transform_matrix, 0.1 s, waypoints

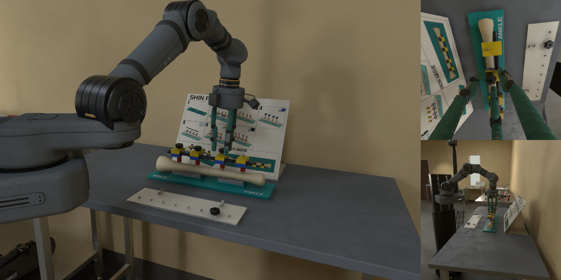R 593 204 980, -5 4 -100, -18 -98 -3, 45. Base. Camera 109 -679 1273, 43 87 -26, 90 -44 2
matrix: 0.982 -0.183 -0.045 0.593 -0.181 -0.983 0.041 0.204 -0.052 -0.032 -0.998 0.980; gripper: 0.045
base: 0.000 0.000 0.000

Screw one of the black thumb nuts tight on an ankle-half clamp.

matrix: 0.980 -0.195 -0.041 0.593 -0.193 -0.980 0.042 0.203 -0.048 -0.034 -0.998 0.980
